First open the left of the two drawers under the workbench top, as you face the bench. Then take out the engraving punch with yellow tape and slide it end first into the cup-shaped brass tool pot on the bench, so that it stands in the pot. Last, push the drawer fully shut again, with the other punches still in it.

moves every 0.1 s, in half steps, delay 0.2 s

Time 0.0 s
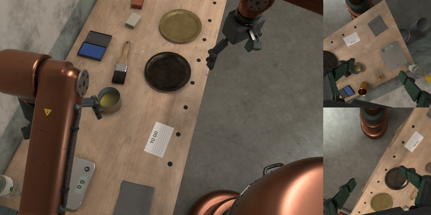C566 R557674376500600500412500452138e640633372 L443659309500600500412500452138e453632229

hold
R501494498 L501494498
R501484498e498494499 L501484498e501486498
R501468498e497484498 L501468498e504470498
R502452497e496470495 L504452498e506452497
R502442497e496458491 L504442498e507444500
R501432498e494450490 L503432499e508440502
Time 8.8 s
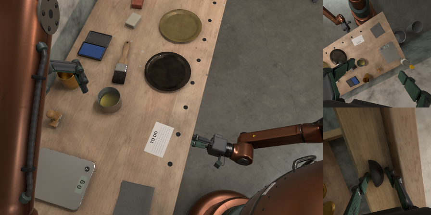C566 R526766338404500528500400500056e656711326 L443621309500600500412500452138e457594230

R504500498500500500490
R504500498500500500490
R503500499500500500460
R503500499499500502460
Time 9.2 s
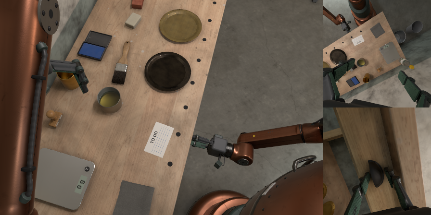C566 R526766338404500528500400500049e657711326 L443621309500600500412500452138e457594230

R500500500499500502460
R500500500500500500465
hold
hold
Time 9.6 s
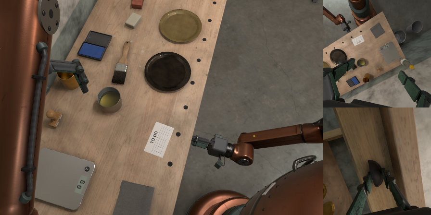C566 R526765338404499528501400500032e657711326 L443621309500600500412500452138e457594230

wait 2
R505500499
R512500495
R526500492
R543500486
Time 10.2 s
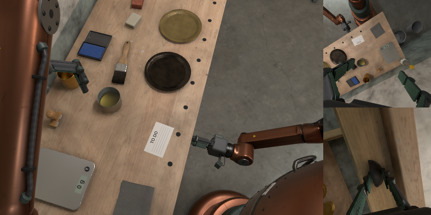C566 R526765338404499528500400500032e657711326 L443621309500600500412500452138e457594230

R576500477
R607500468
R626500463
R633500460
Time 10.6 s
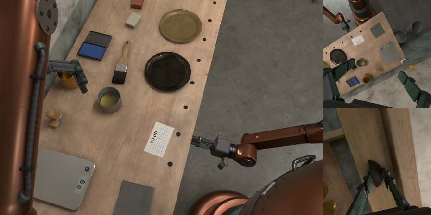C566 R531765336404500528500400500032e662711326 L442622309500600500412500452138e457594230

R630500460
R630500460
R630500460
R630498460
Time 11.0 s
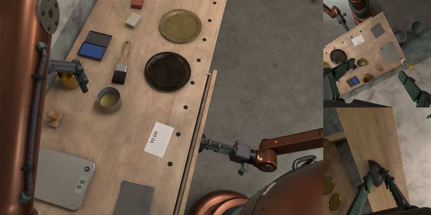C566 R552765330404500528500400500032e679708324 L443621309500600500412500452138e457594230

R630498460
R629498462
R622498462
R611498465
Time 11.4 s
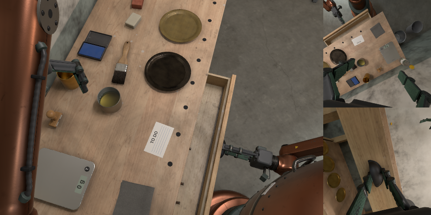C566 R573765324404500528500400500032e695703321 L443622309500600500412500452138e457594230

R591498472
R569498478
R543498486
hold
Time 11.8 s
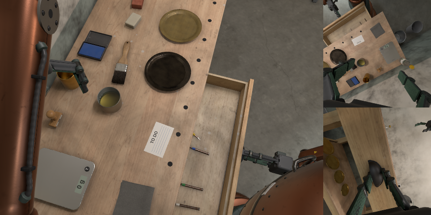C566 R591765319404500528500400500032e706697319 L443621309500600500412500452138e457594230

hold
hold
L508514510498498503500e502496504
L516534521497494510500e504490509
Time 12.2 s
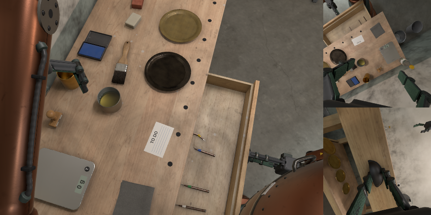C566 R596765318404500528500400500032e708696318 L443622309500600500412500452138e457594230

L527560537494490515500e508484518
L534576548491486520500e510488531
L541590557490484522500
L542598562490482524500
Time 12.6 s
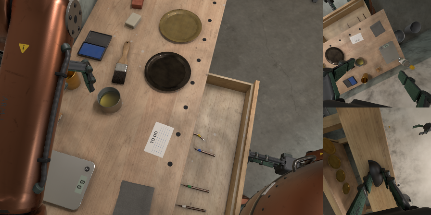C566 R596765318404500528500400500032e708696318 L445628314495600497415494448138e458593231

L549604563492482525500
L553604559494484526500
L560604556496486526500
L563602551499488525500
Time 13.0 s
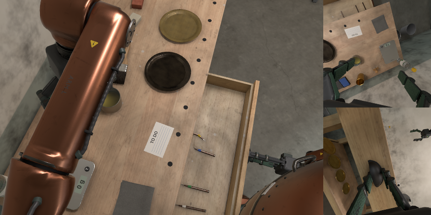C566 R596765318404500528500400500032e708696318 L453646324481597489423478440138e459595242

L567602548503490523500
L571602544504494521500e521534568
L576600540507496520500
L581598536508496518500
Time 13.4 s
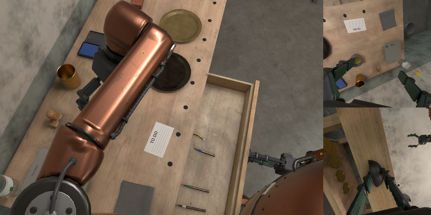C566 R596765318404500528500400500032e708696318 L464664334467593486432466435138e462601255

L587596530511496516500
L589594527512498514500
L595592521514500513500
L598588515513502510500
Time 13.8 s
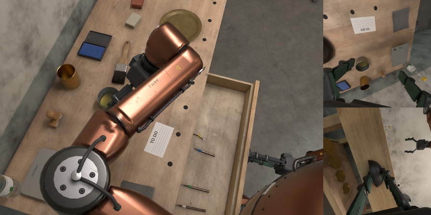C566 R596765318404500528500400500032e708696318 L478682341457590489438462431138e466608267

L601586510515502506500e532544549
L604582505517504503489
L606580502518504501500
L609578497516504500477
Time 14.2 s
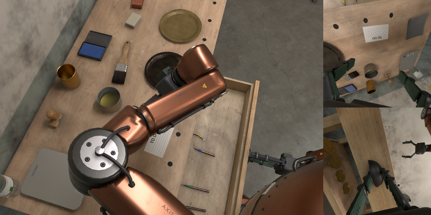C566 R596765318404500528500400500032e708696318 L495698344451587496440463428138e472617277

L611576493517504498500
L612572487516504496477
L614566479517506491500
L617562474516506489476e537554528
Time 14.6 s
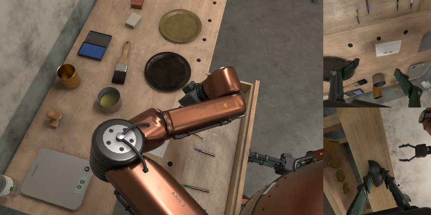C566 R596765317404500528500400500032e708696318 L514712343451587506439470426113e478627285

L617558467514506488500
L618554465515504486466
L618552460514504485500
L616554461515504483465
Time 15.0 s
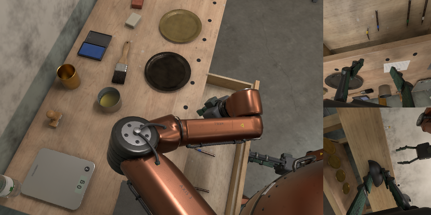C566 R596765317404500528500400500032e708696318 L534723339456589516435481426088e485637291

L604564466514506485500e540566512
L586578476514504485470e536568505
L548592493509504489500e524564495
L512598512507502492500e509560484
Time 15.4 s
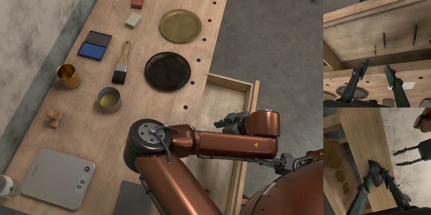C566 R596765317404500528500400500032e708696318 L554733333465590524432494427053e493649294

L481594524e498546480
L468582527504500498500e493536480
L468564523
L474548517
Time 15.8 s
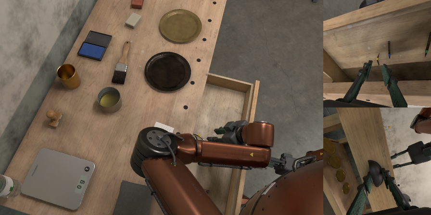C566 R596765317404500528500400500032e708696318 L556750335469591528432499427036e496659293

L483526509
hold
L497502501
hold
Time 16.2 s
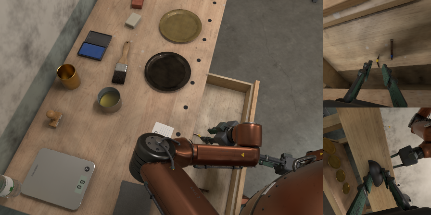C566 R596765317404500528500400500032e708696318 L552758338469591529432500427036e495663291

hold
L496512502500500500496
L491528507500500500491
L484546511
L482554515500500500495e509522493
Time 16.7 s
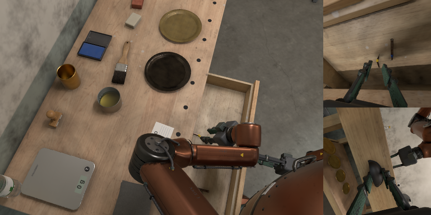C566 R596765317404500528500400500032e708696318 L552758338469591529432500427035e495664290

L482552515e509520496
L487542514e508516498
L490530508e505514496
L494520506
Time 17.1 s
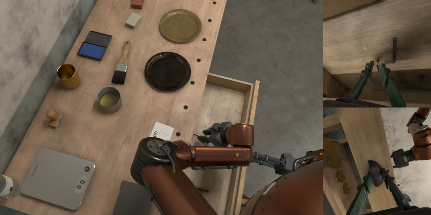C566 R596765317404500528500400500032e708696318 L549767340469591528432500427025e496668289

L496510502
hold
L498502499502500501490
L500502500502500501490
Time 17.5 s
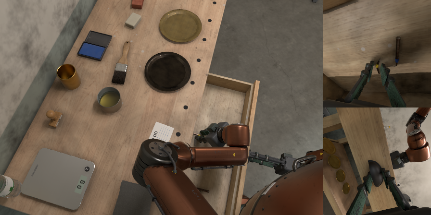C566 R596765317404500528500400500032e708696318 L547771342469591529432500427025e497670289

L500502500500500500490
L500500500500500500490
L498500499500500500485
hold
